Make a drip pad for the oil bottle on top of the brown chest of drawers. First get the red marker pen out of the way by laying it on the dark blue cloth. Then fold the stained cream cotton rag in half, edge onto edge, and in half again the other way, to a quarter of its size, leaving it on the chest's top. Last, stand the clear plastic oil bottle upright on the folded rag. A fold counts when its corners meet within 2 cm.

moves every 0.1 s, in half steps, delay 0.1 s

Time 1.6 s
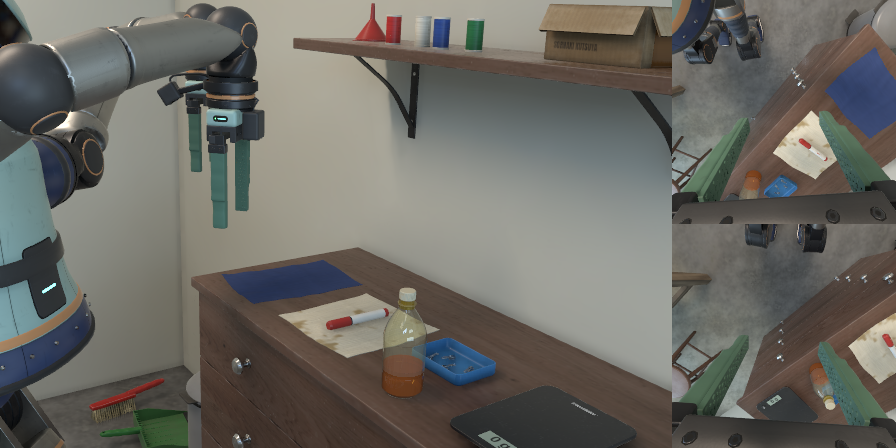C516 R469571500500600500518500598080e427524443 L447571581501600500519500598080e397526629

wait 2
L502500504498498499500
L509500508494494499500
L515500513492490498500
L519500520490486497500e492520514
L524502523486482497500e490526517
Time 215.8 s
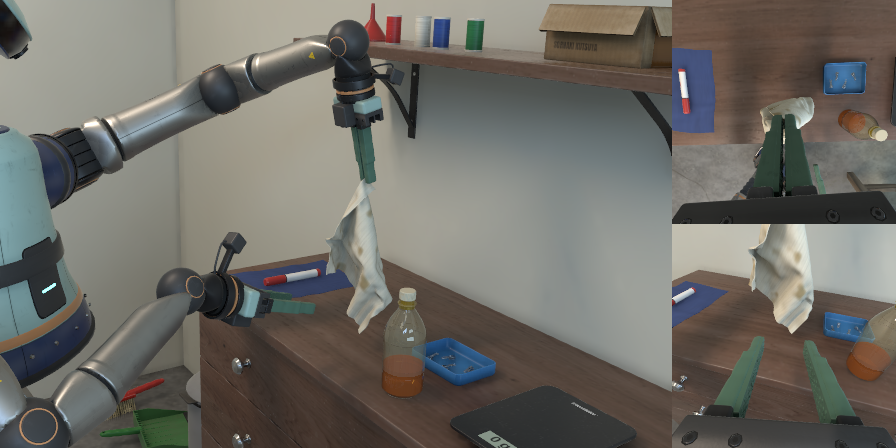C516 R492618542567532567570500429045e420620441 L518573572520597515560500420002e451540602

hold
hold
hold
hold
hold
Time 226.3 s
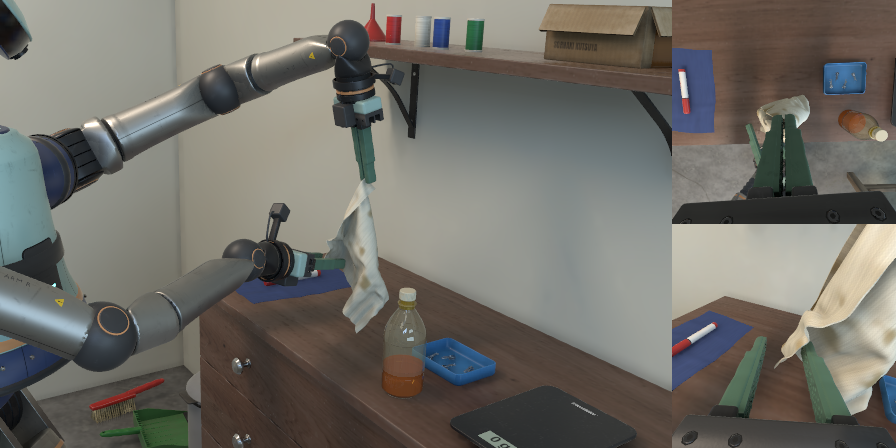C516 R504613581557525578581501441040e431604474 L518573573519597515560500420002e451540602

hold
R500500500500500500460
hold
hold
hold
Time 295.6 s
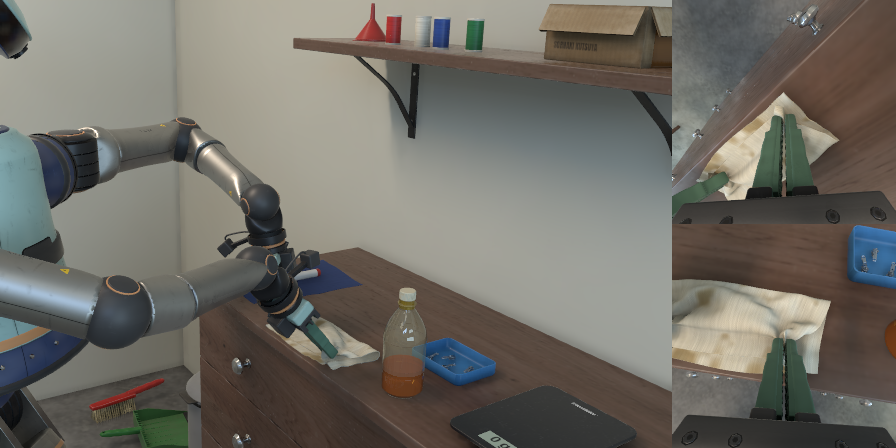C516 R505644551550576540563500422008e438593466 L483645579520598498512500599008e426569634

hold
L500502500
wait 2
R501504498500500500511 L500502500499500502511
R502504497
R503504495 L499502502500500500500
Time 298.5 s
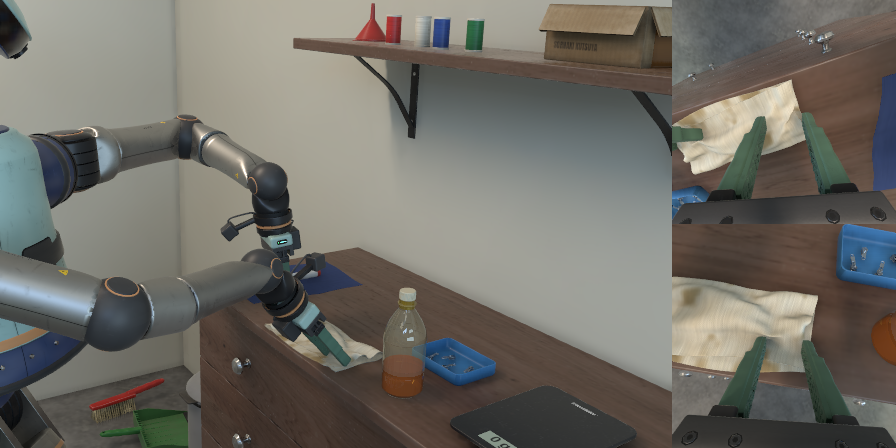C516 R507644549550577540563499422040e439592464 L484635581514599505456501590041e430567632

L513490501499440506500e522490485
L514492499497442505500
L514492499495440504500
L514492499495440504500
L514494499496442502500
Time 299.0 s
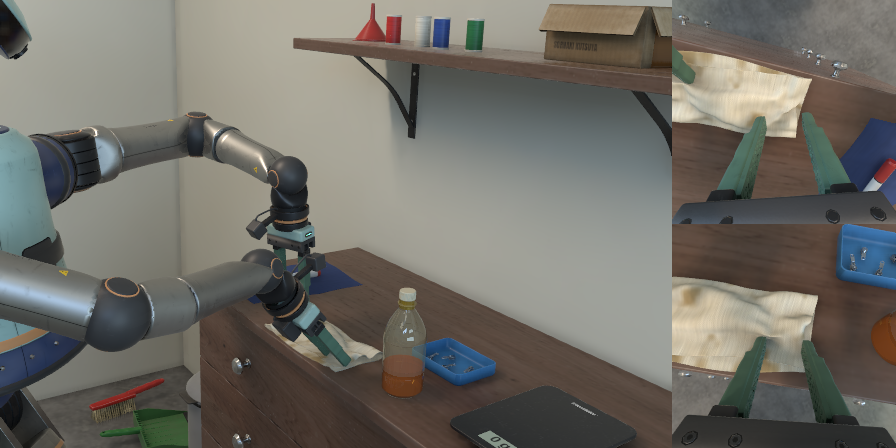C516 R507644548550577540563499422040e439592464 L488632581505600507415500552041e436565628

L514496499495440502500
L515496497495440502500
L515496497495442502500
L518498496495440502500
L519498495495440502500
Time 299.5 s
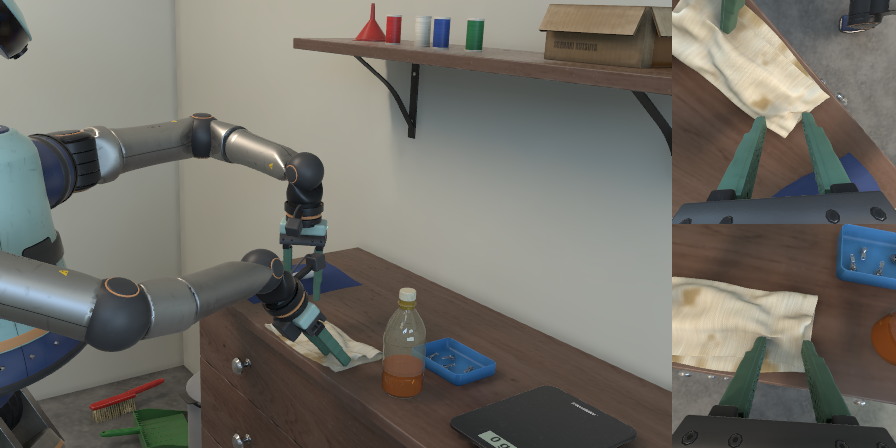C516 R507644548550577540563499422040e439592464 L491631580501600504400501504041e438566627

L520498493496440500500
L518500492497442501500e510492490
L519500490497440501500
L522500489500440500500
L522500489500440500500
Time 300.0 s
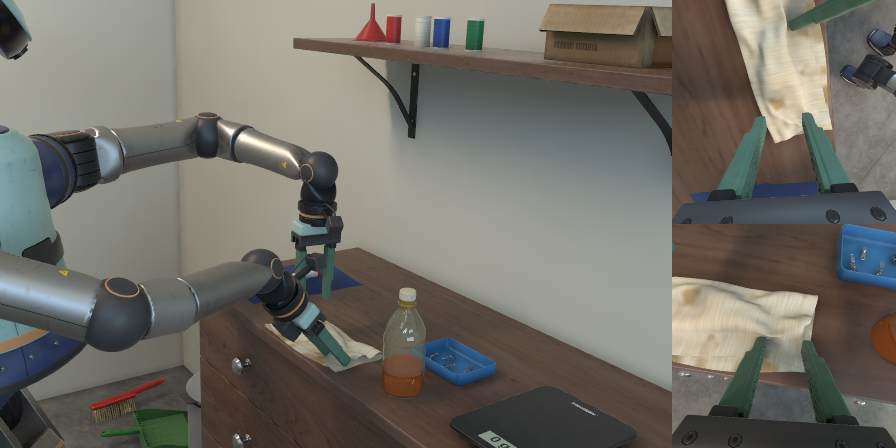C516 R507644548550577540563499422040e439593464 L497631578500600500414499449041e441565624

L521500487500440500500
L522502485500440500500
L523504483502442501500
L524504482502440501500
L522502481503440499500
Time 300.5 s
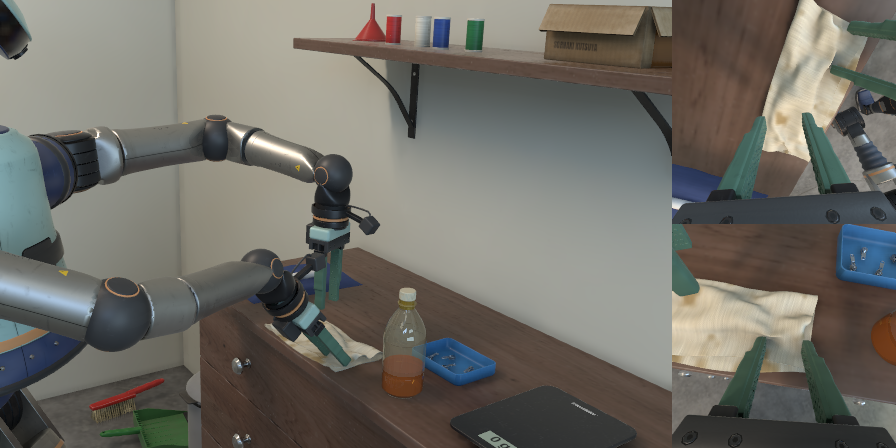C516 R507644548550577540563499422040e439593464 L503631574499600500455499411041e446565619

L523504479501440498500
L528506475500440500500
L532508468500440500500
L535510462502440501500e528494454
L533512461502442501500e527498453
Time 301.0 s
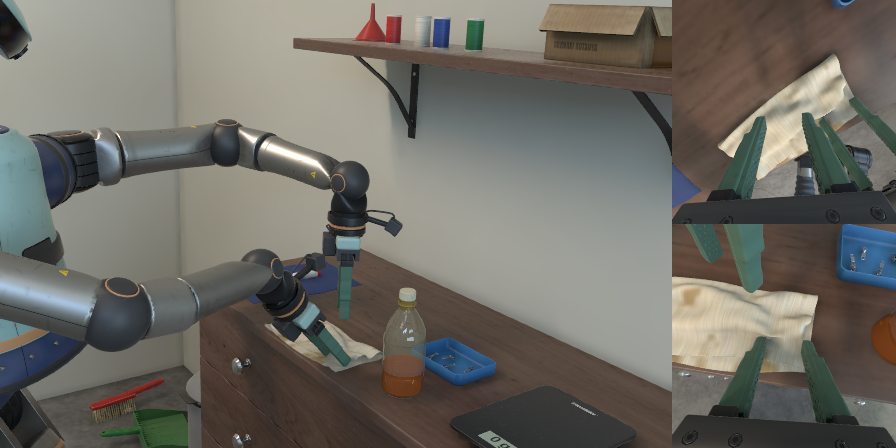C516 R507644548550577540563499422040e439593464 L511633565499600500517500401041e454565608

L533510459500442500500
L531512462500446500500
L524510470501456498500
L517508478501468498500
L511504488500482500500
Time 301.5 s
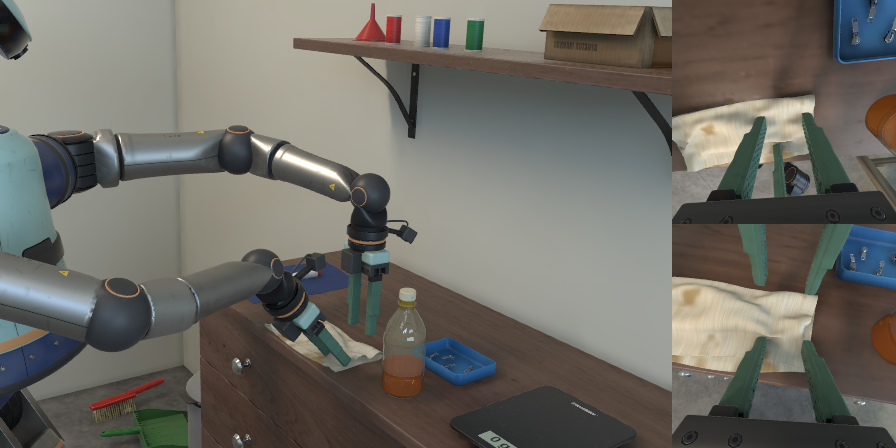C516 R507644548550577540563499422040e439593464 L518635556500600500556500417041e459567598

hold
L500500500
hold
R500502500 L500502500
R500500500 L495512502
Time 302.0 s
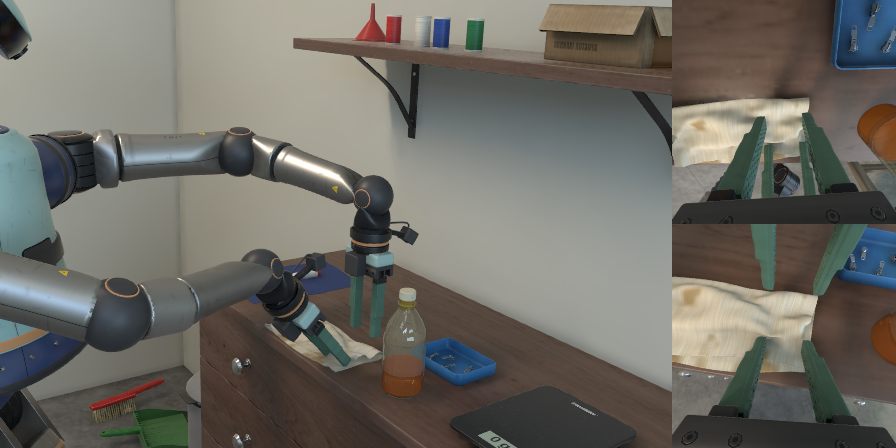C516 R507644548550577540563499422040e439593464 L519636555500600500560500420041e460567596

R499496502 L490524501500502500500
R497492505 L489528503
R495492509 L491528504
R498498508 L496528507501500498500
R499504506 L503526506
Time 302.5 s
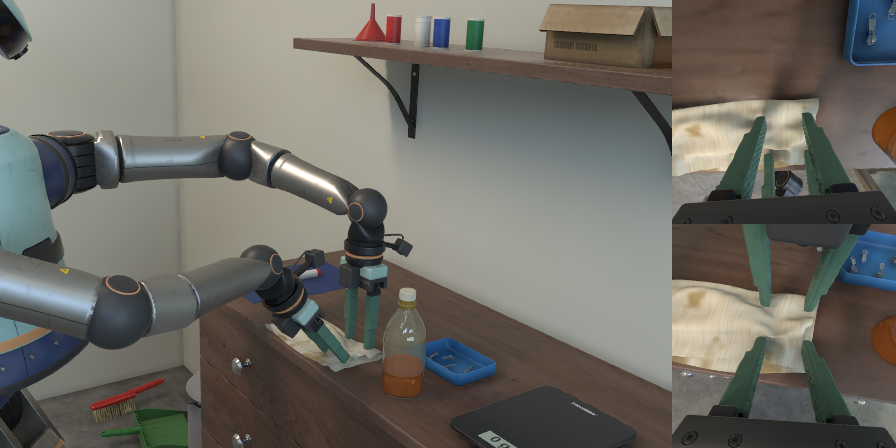C516 R507643550550577540563499422040e439592465 L517643556500600500559500420041e459570598

L504516505
R499502502
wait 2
R500502500 L500502500
R499504502 L500504500
R499506502 L500504500
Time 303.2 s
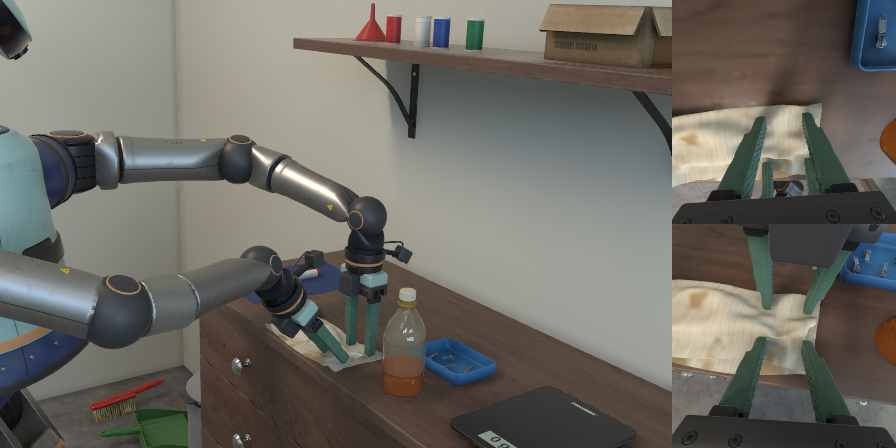C516 R506644550550577540563499422040e439592466 L517645557500600500559500420041e459571598

L500504500
hold
R500504500
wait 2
R500504500502500501500 L500506500
hold
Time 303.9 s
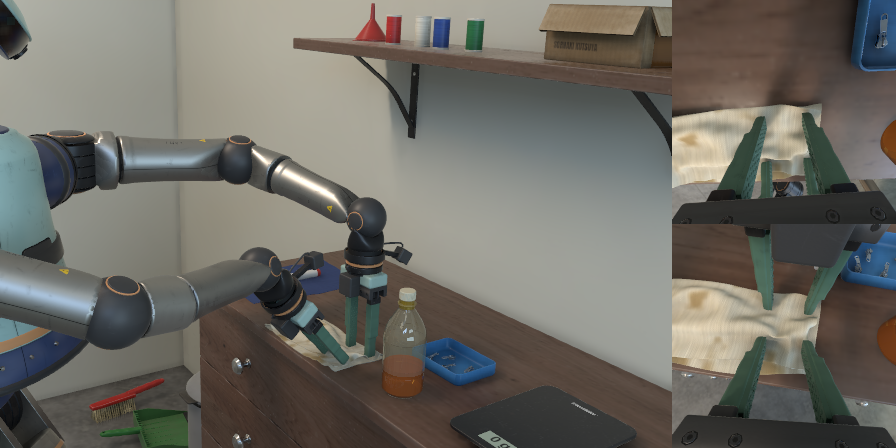C516 R506644550550576540563500422040e438593466 L517645557501600500559500420041e459571598

hold
R500506500 L500508500
R500508500 L500508500498500499500
hold
L500508500500500500497
L500508500499500502496
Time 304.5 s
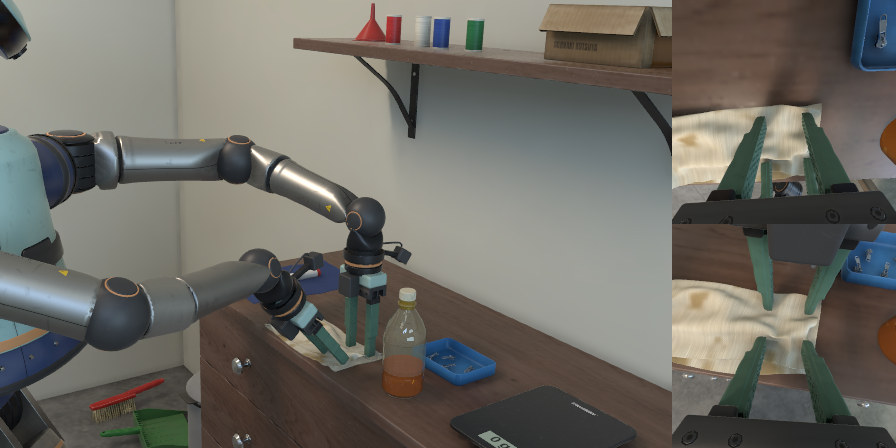C516 R506644550551576541563500422040e438593465 L517645557501600499560499420041e459571598

hold
L499508502500500500503
hold
hold
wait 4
R500508500499500502490 L499508502501500503490
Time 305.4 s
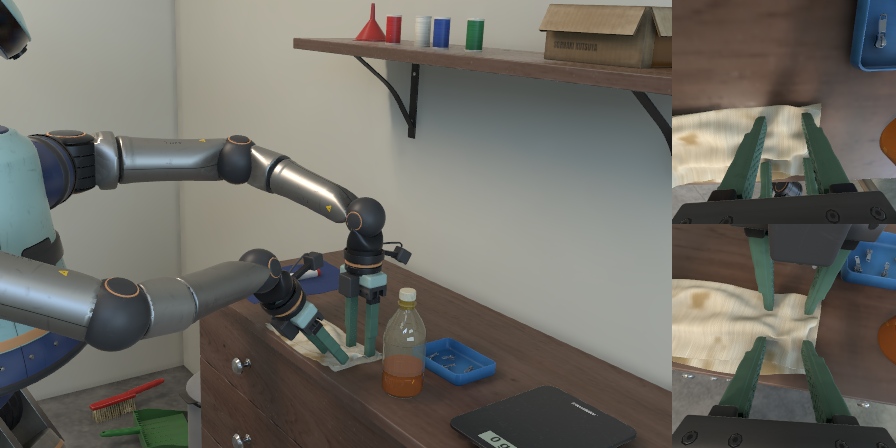C516 R506644550551576541563500422040e438593465 L517645557501600499560499420040e459571598

R500508500499500502490 L499508502501500503490
R501508498499500502490 L500508500500500500490
R501508498499500502490 L499508502500500500490
R501508498499500502490 L499508502500500500490
R501508498499500502490 L501508503500500500490
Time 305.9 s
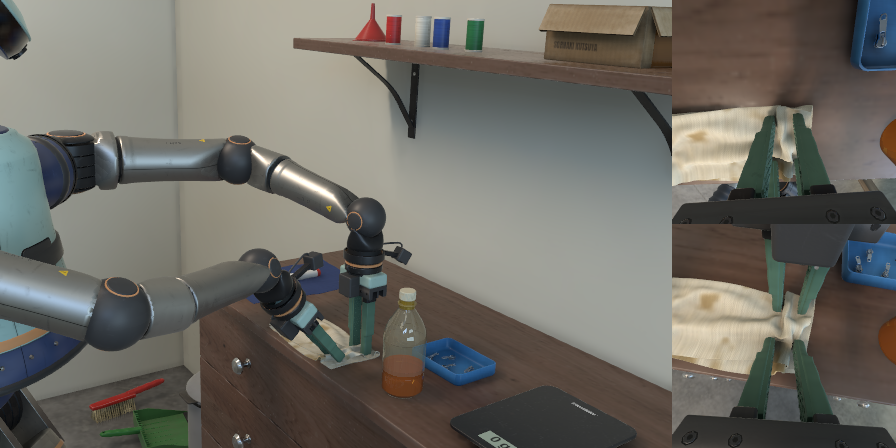C516 R506644550550576541563500422019e438593465 L517645557501600500560499420017e459572598

R501508498499500502490 L501508503499500502492
R501508498499500502495 L499508502501500503495
hold
hold
L500508500500500500500
R502500497 L500500500
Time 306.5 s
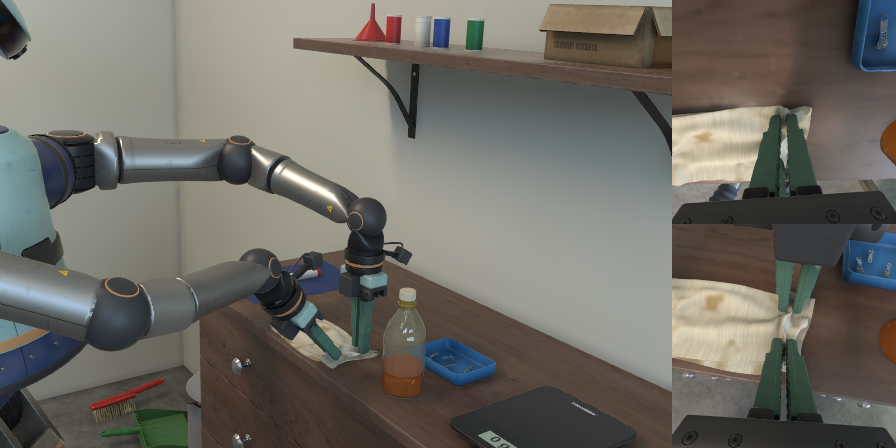C516 R506644551550576541563500422005e438593465 L517645557501600500560499420007e459572598

R505486496 L502486501
R507468495 L505468498
R508452498 L508450498498500499500
R511442497 L509442496497502498500
R511440497 L511440497497500498500
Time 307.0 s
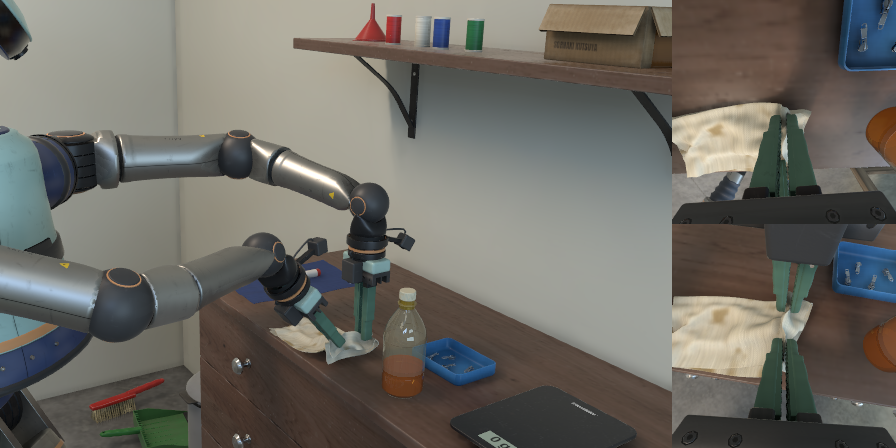C516 R508635550550577541563500422004e440588465 L519636557501600498559498419006e459568598

R513440493 L512440495495500497500
R513440493 L513440493495500497500
R514442492500502500500 L514442492495500497500
R514442492 L514442487496500495500
R516442488 L514444487496500495500
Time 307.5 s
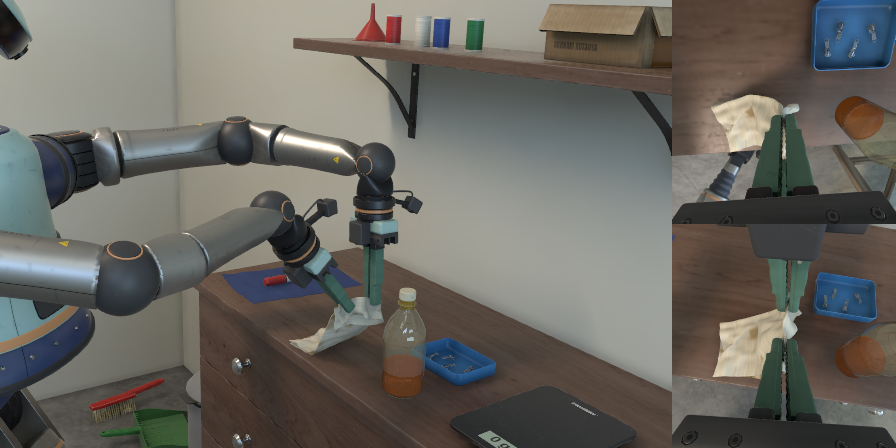C516 R511620548550577540562500422004e441581464 L522621555504600494559493420004e459563598

R517442487 L515442486493500496500
R519444483 L516444484493500496500
R514450483 L516450484494500494500
R514456483 L516456484494500494500
R511466488 L512466486
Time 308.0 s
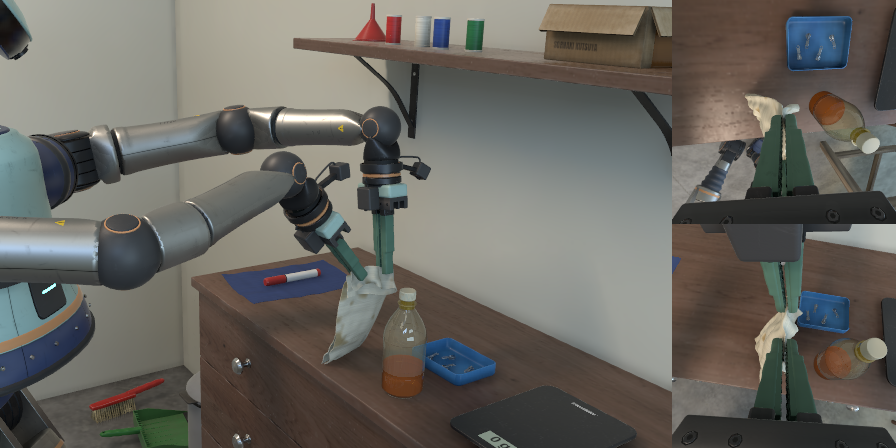C516 R515605544550577540563500422004e442573464 L526606551509599489559486420004e459557594

R508478493 L507478492497500498500
R504492498
R500498500 L500498500
hold
hold
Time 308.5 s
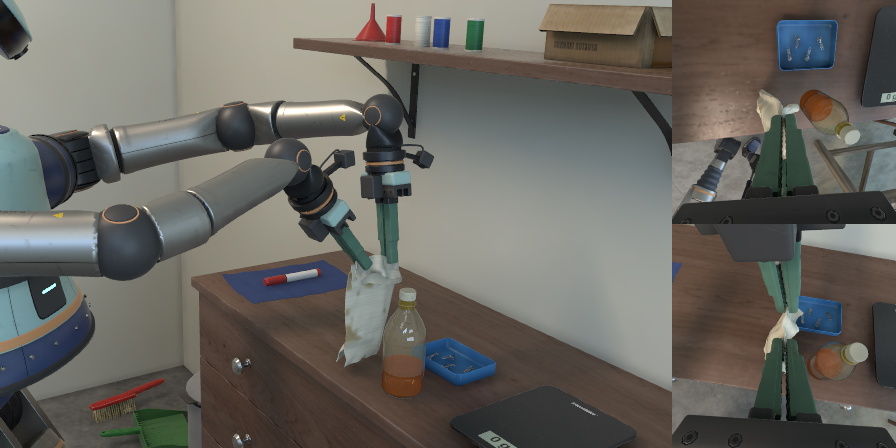C516 R517601543550577541563500422004e443570464 L527602549510599487559483421004e460555593

hold
hold
hold
hold
hold
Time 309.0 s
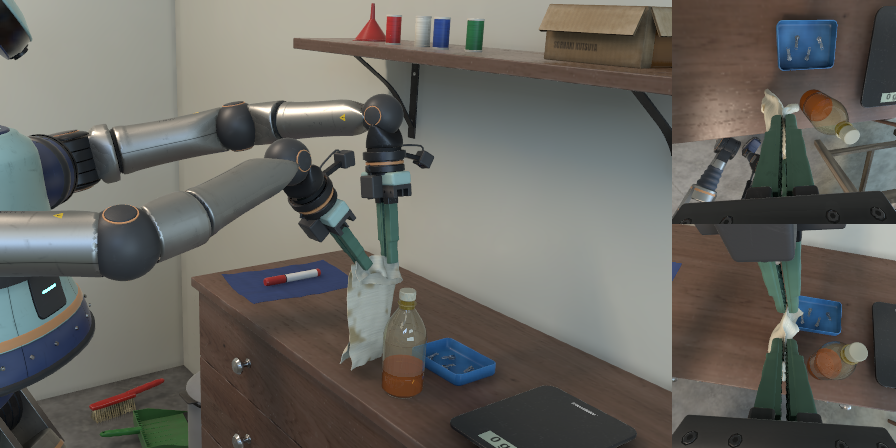C516 R517601543550577540562500422004e443570464 L527602549510599487559483421004e460555593

hold
hold
hold
hold
hold
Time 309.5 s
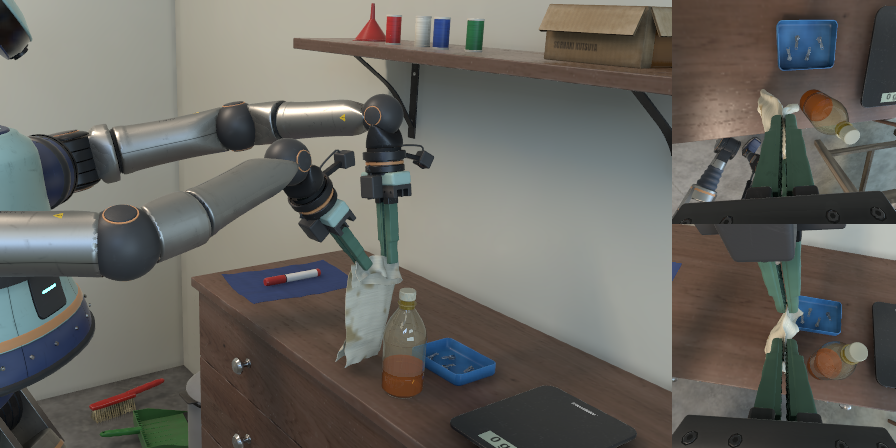C516 R517601543550577540562500422004e443570464 L527602549510599487559483421004e460555593

hold
hold
hold
hold
hold
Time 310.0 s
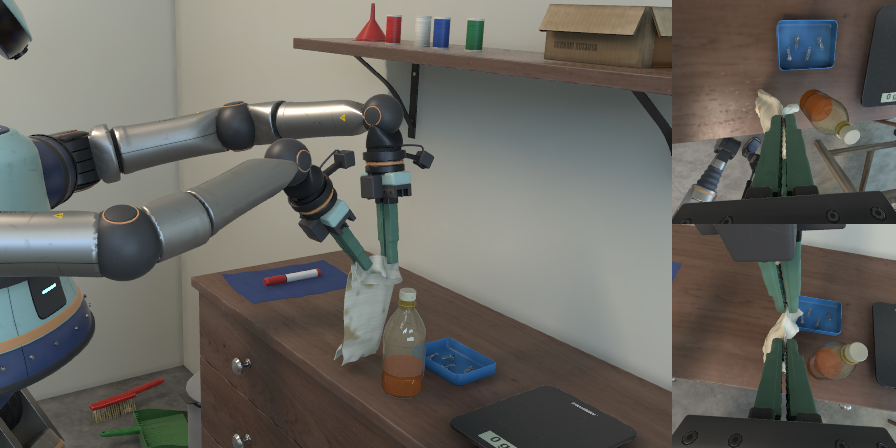C516 R517601543550577540562500422004e443570464 L527602549510599487559483421004e460555593

hold
hold
hold
hold
hold
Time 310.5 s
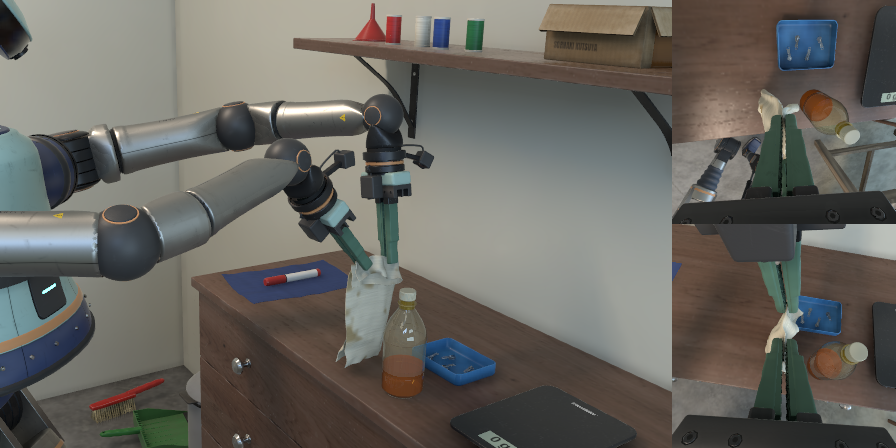C516 R517601543550577540562500422004e443570464 L527602549510599487559483421004e460555593

hold
hold
R493506508 L494506506
R487510515 L489512515
R483514522501498498500 L485514522502500501500
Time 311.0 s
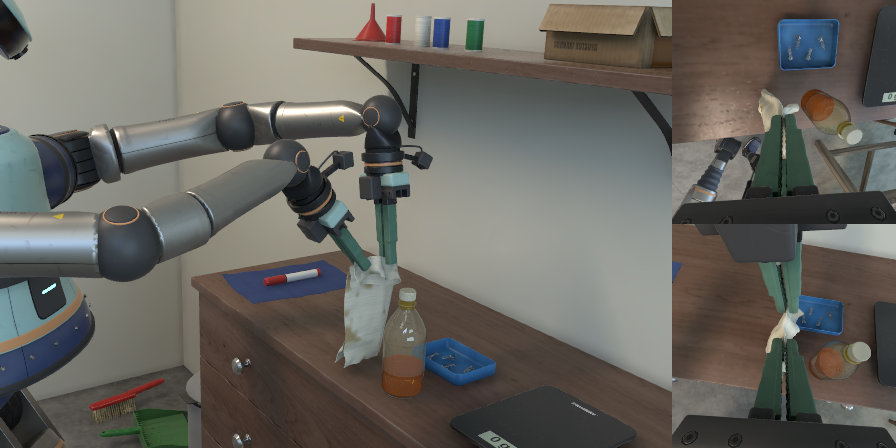C516 R515602544550577541563501422004e442570464 L526603551510599487559483421004e459556595

R482516524 L483514522e488498530
R481516526501500498500 L482516524502500501500
R480514528501500498500 L481514526502500501500
R480518528502500497500 L480518528503500502500
R481520526504500498500 L481520526
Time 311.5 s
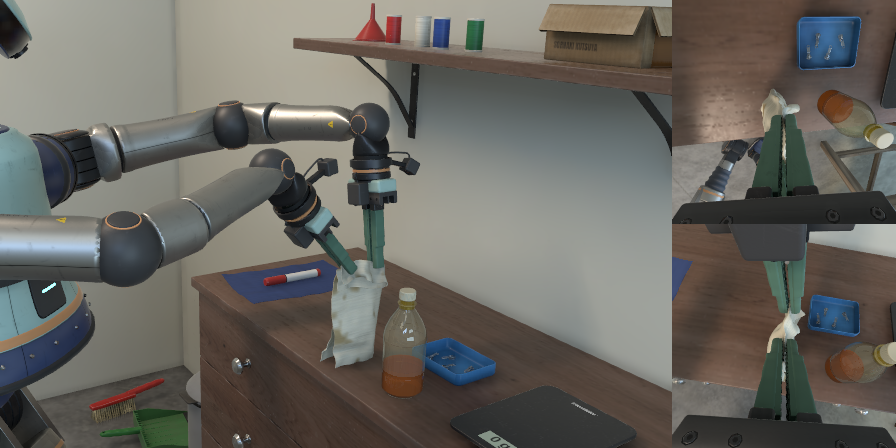C516 R510606551552575542563500422004e442573466 L521607558509599489559486420004e456556603

R482520524 L482522524503500502500
R484522521502500497500 L484522523
R485520519 L486520520502500504500
R488516516502500497500 L488518516
R492510509 L493510508
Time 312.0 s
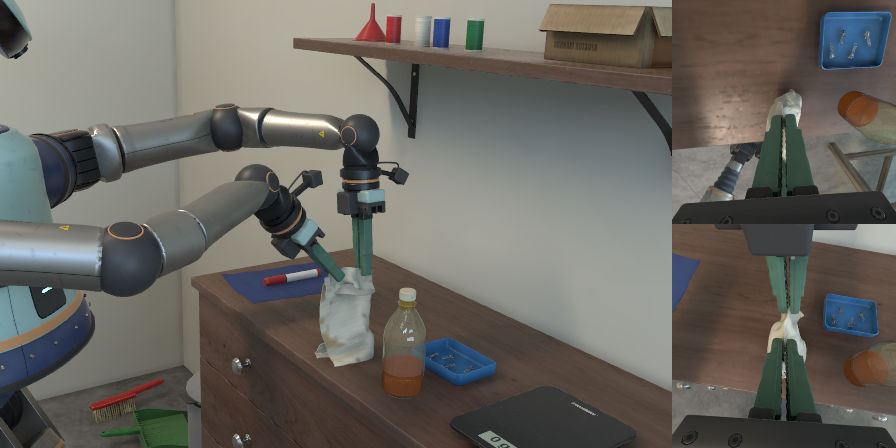C516 R506611556553573543563500422004e442576467 L517613563507599491559489420004e453558608

R496504502
L500500500
hold
hold
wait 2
R495506509 L493508508502500501500
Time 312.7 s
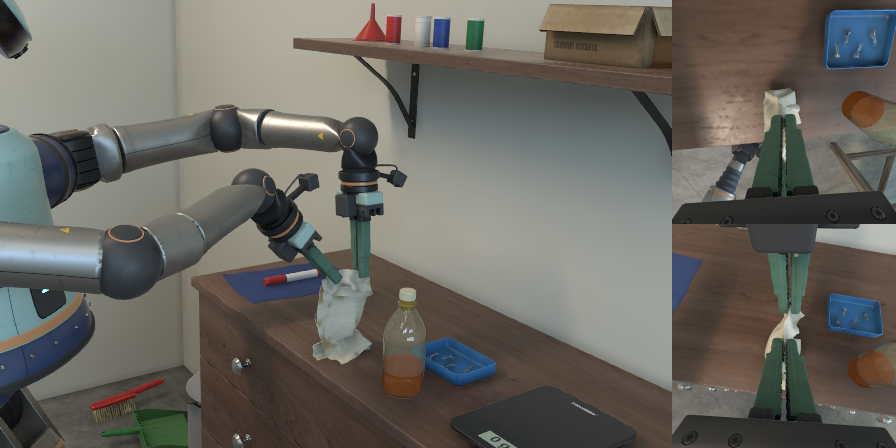C516 R505612557554572543563500422004e442577467 L517613564507599491559489420004e453559609

R488514516501500498500 L486516517503500502500
R483520522 L483520522
R481524526504498498500 L482522524503498502500
R481524526 L481524526
R482524524502500497500 L484524525503500502500
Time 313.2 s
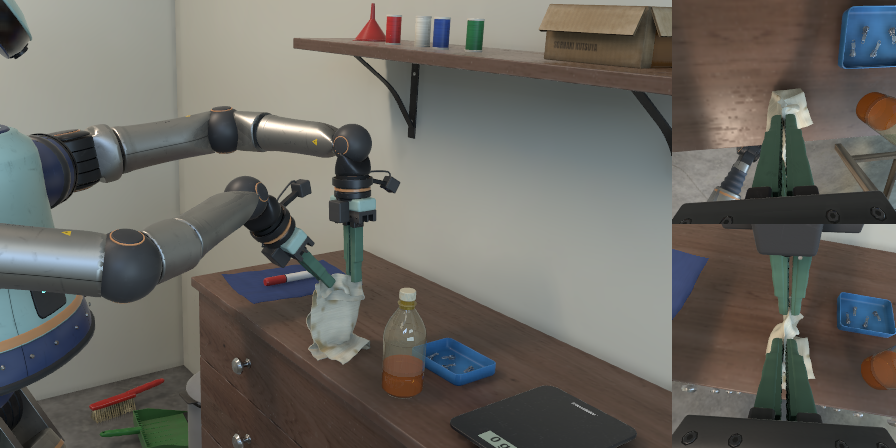C516 R502616562554571545563500423004e441580470 L513618568506600494560491420004e450560613

R482526524503500495500 L482526524503500502500
R483526522505500496500 L483526522502500504500
R485522519505500496500 L485524522502500504500
R486520517503500495500 L487520518503500502500
R491512511 L492512509
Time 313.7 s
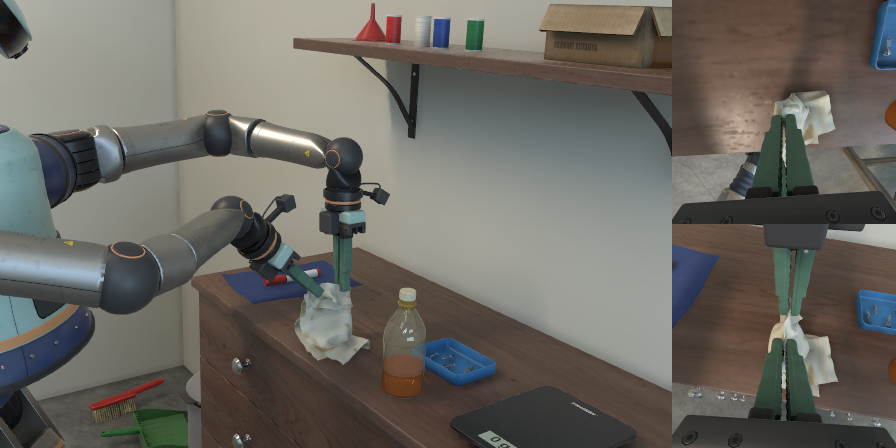C516 R497624568558567547563500422004e439585473 L508625575503600497560495420004e447563618

hold
L500500500
hold
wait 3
R501500498
hold
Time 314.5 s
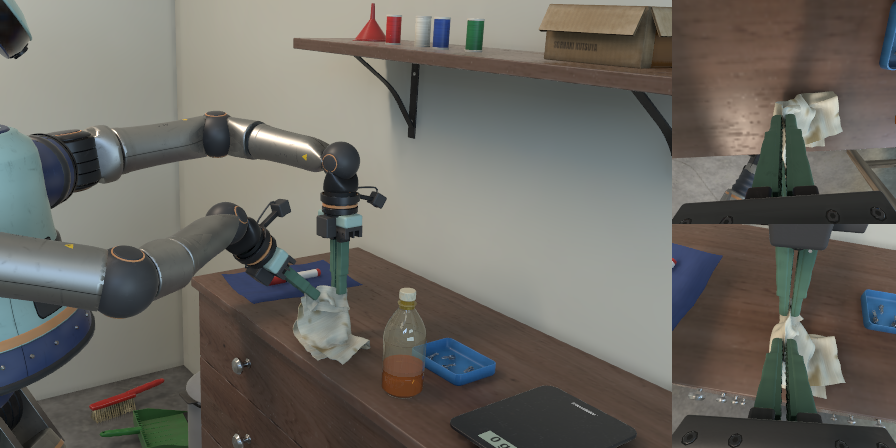C516 R496625569558566547563500422004e439585473 L507626576503600497560496420004e446563618

hold
hold
R493500505503500502500 L494502506
R486502513508500502500 L488504514502500501500
R483504518509500500500 L484504516
R483504518509500500500 L483504518502500501500
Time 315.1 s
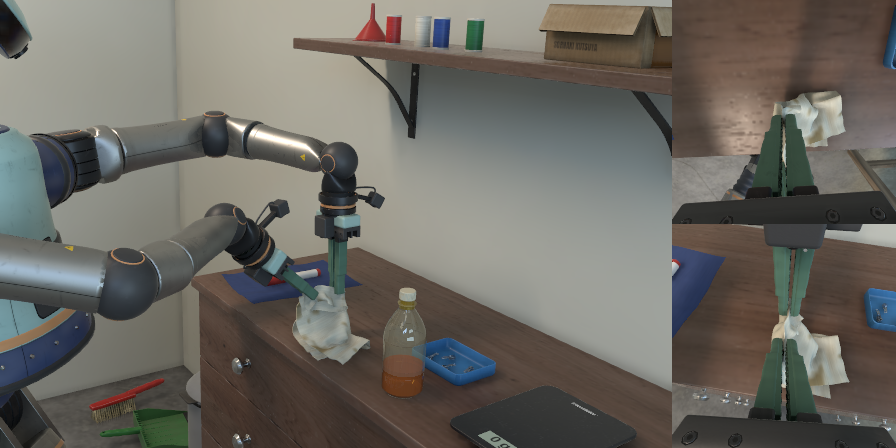C516 R495625570557566549563503422004e439586473 L506626577503600498560497420004e445563619

R481504517509500500500 L483506518
R481504517511500501500 L483506518501500503500
R484506516511500501500 L484504516502502504500
R485506514509500500500 L487504515
R491502508 L492502509
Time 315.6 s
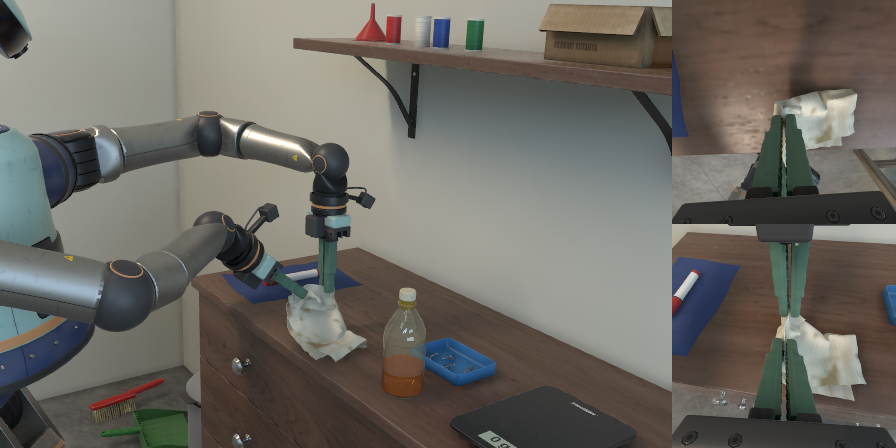C516 R490626575557561555563510423004e437590473 L501628582501600499560499420004e442564623

hold
hold
hold
R497504505503500499500 L498506503
R495510509504500500500 L496512507
R492514509504500500500 L494514510
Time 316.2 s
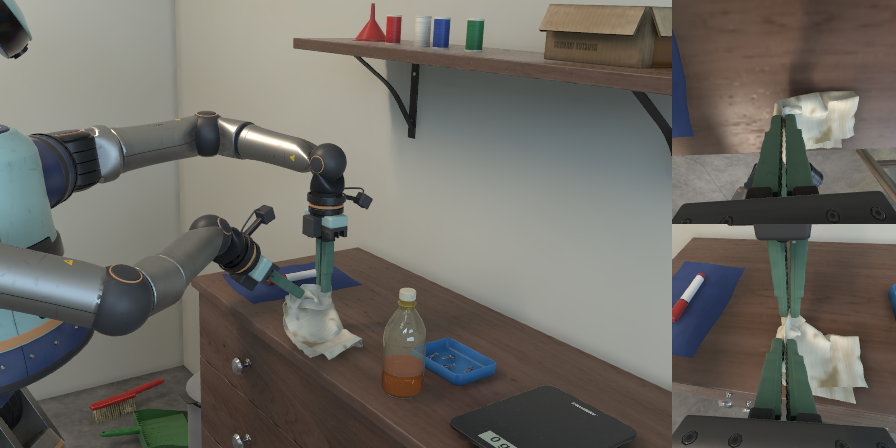C516 R489627577557559557563513423004e437593474 L500629583501600499559499419004e440565624

R492514509505502498500 L492514509501498498500
R493516508505502498500 L493516508
R494516506 L495516509
R494516506503500499500 L495516509
R494516506 L496516507
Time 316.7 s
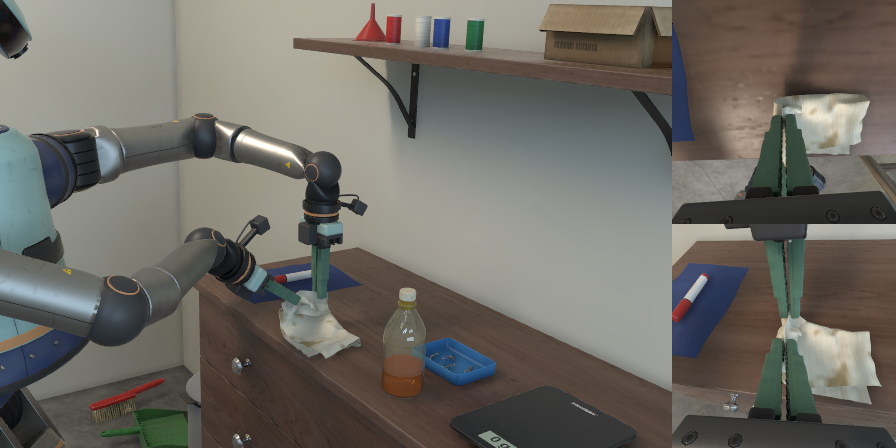C516 R487631579558557558562515423004e435597475 L498633586501600500560499420004e438566626

R495516504503500499500 L497516505
R497514505503500499500 L497514505
L498508503
hold
hold
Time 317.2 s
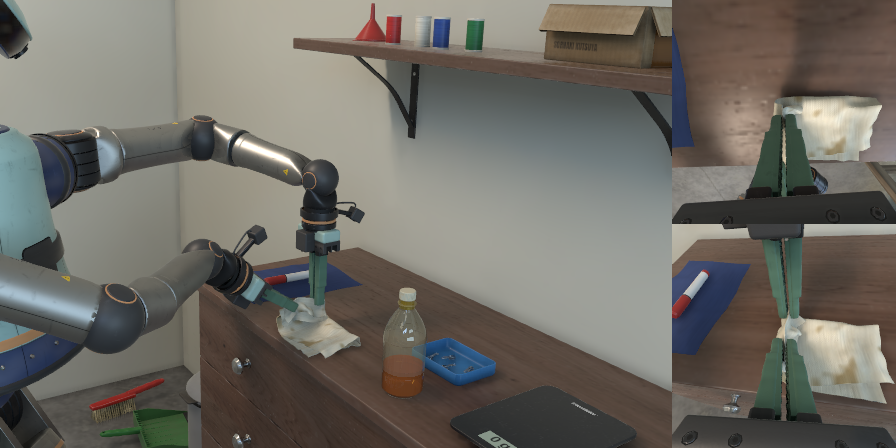C516 R487635580559555559562516423004e434599475 L498636587501600500560499420004e438567627

R494504506503500499500 L495502504
R490506510506502497500 L491506511
R489508512509502496500e498504503 L489508515
R489506512509500496500e508484502 L490508513
R489506512506500497500e515462506 L491508511499500502500
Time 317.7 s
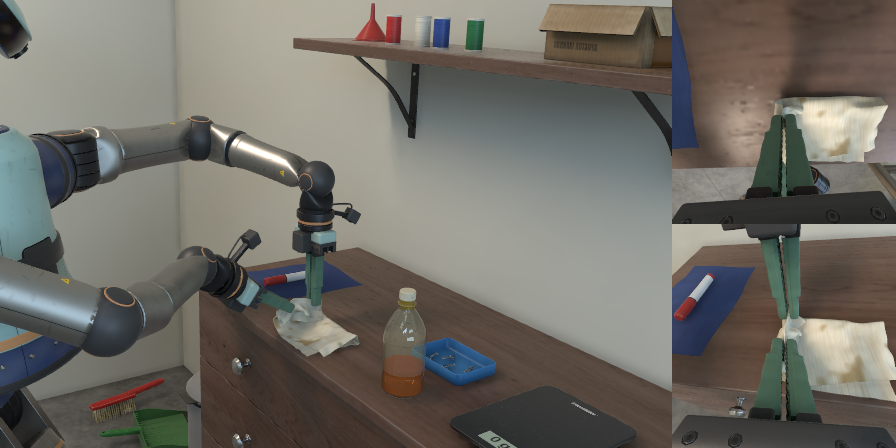C516 R485636582560551561562519424004e433600476 L496637589501600500560499420004e436567628

R489506507505500498500e518450508 L491508511
Re513464505 L495506509
hold
hold
hold
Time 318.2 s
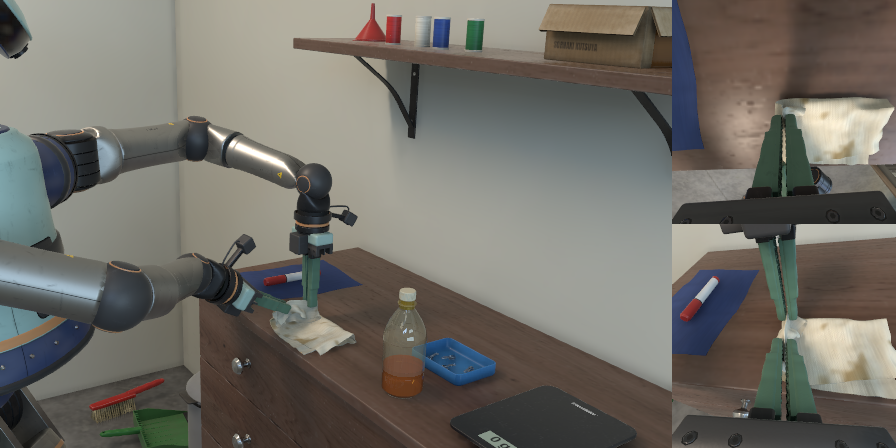C516 R483637584561548563562520424004e436592477 L494639591500600499560499420004e434568630

R506500494496500500500 L507496492
R514498487491502500500 L514494483
R517498482489500499500 L520494477503502499500
R519496479488500500500 L520494477
R521496475487500502500 L518494476
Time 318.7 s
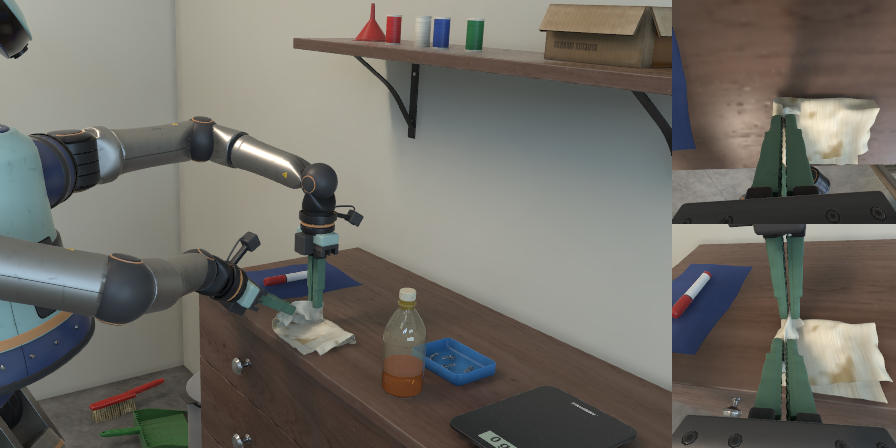C516 R486636580561552559562514423004e437588477 L498637587501600500559500419004e438567626

R521496475487500502500 L520496477
R521498475488500505500 L521498475e522492478
R523500476488500505500 L521500475
R523500476486500504500 L520500477
R521500475486498504500 L519500474
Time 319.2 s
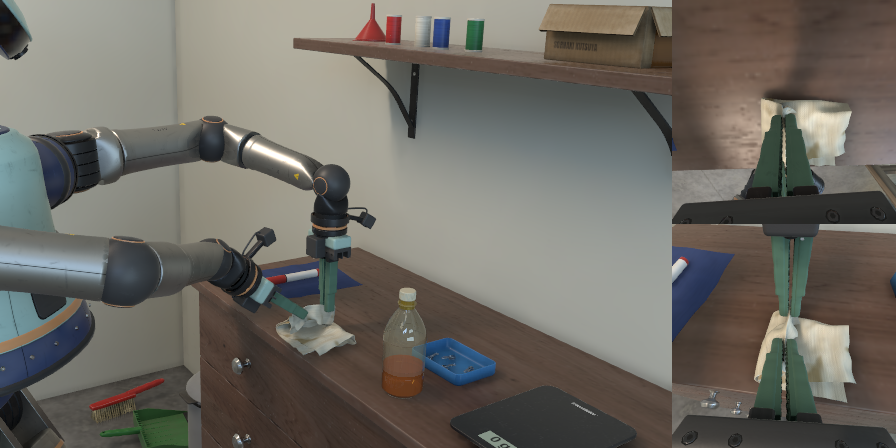C516 R492636574559561552562507422004e439581475 L503637580501600500559500419004e445566620

R520500477487498502500 L519498474
R520498477489500503500 L520498477
R518498480489500503500 L519500479
R517500482489500503500 L514500483
R509500489 L508500491
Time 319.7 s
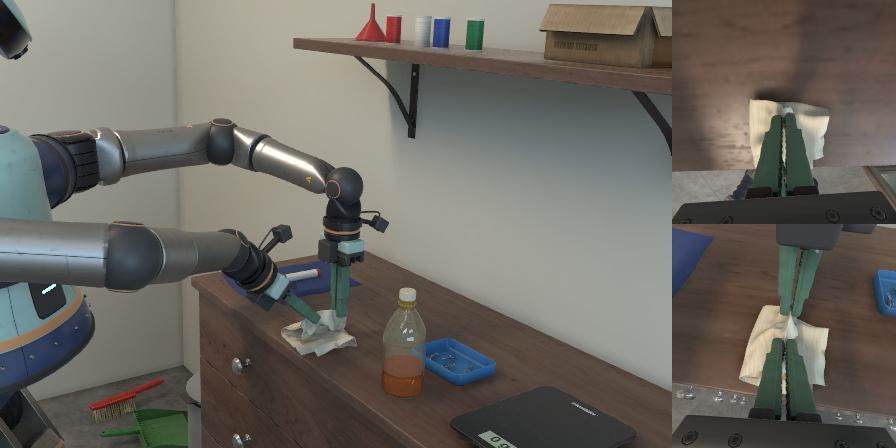C516 R497636569557567547563501422004e440578475 L508637574501600500559500419004e449566615

L502500497
R500500500
hold
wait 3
R499502502
hold
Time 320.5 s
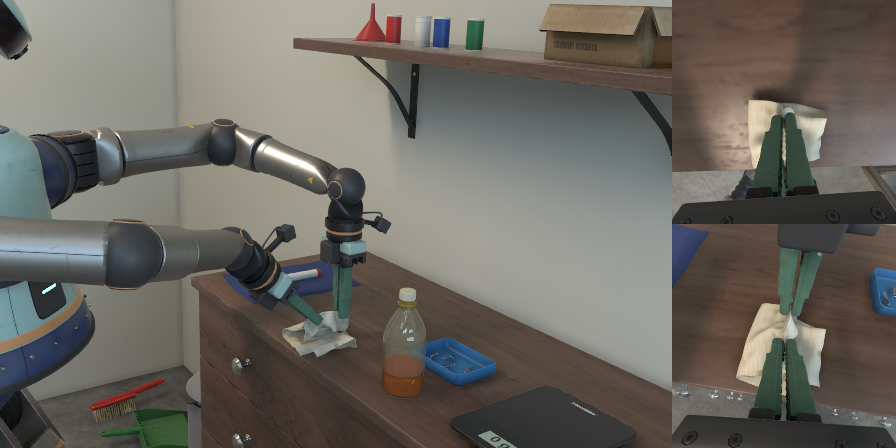C516 R498636568557569545563500422004e440577475 L509637574501600500559500419004e450566614

hold
hold
R501490498 L501490498498498499500
R503482495 L503480495
R508484486e504480489 L507480488
R511490481499498502500e504482484 L512488479
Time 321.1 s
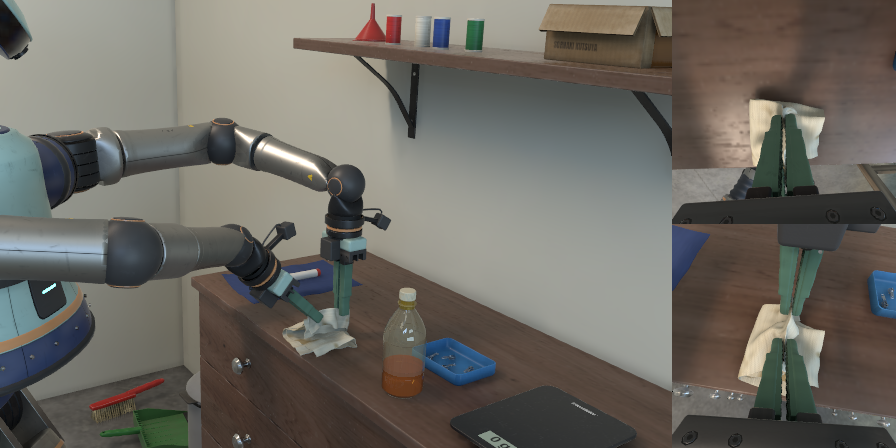C516 R498634567557569545563500422004e440576475 L509635573501600500560499420004e450566614

R514496476e505490482 L516496477
R514504476499500502500e504498481 L514504476
R511510481498500503500e503508490 L511512481
R507514488e502510497 L507522488
R503514495497500501500 L503524495
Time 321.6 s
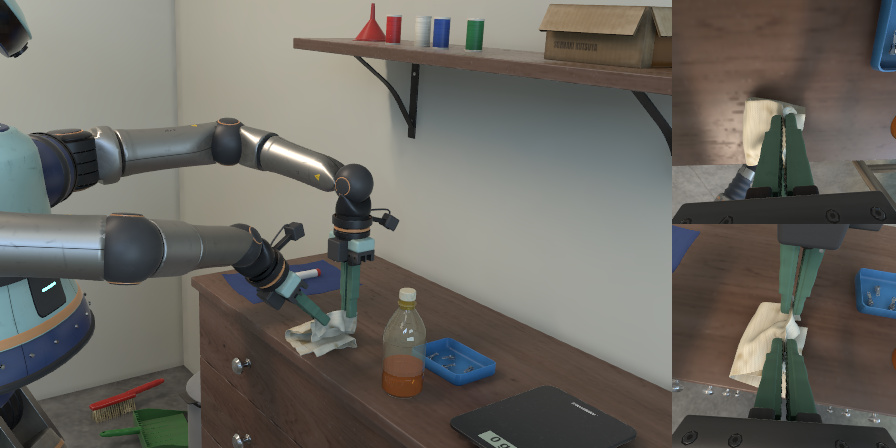C516 R501634562555570545563500422004e441574471 L512634568501600500560499420004e453566609

R498512499497500501500 L497520501
R497510501 L496514502
hold
hold
hold
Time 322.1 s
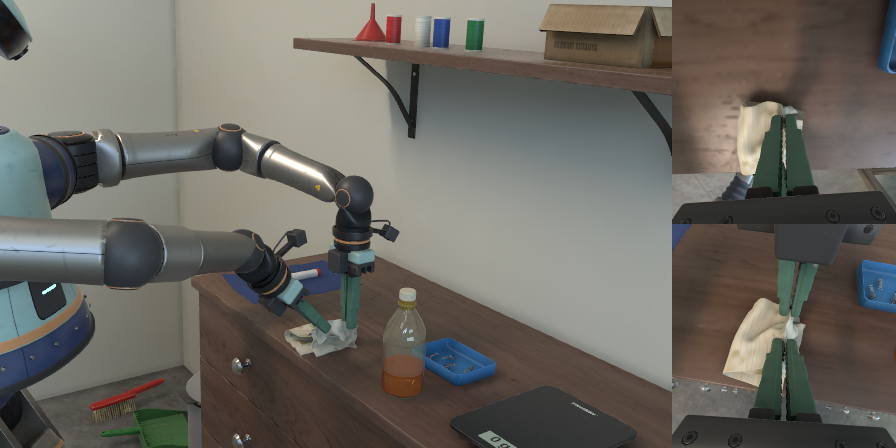C516 R501637561555571544563500422004e441575471 L512639567501600500560499420004e454568609

hold
R497502501 L497504501
R496504502 L495510502
R494504503 L494512503
R494504503502500501500 L494512503
R492506502 L492512502
